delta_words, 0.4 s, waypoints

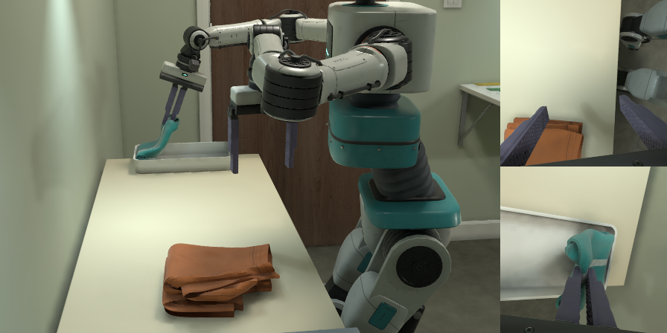R -243 448 1844, -34 94 -4, -93 -34 -12, 8. L 25 402 1279, -2 100 8, 95 0 30, 109. Base. Camera 1344, 0 30 95, 100 0 0

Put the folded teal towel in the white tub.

R right 90 down 79 away 12 tipleft 1 close 4 L right 0
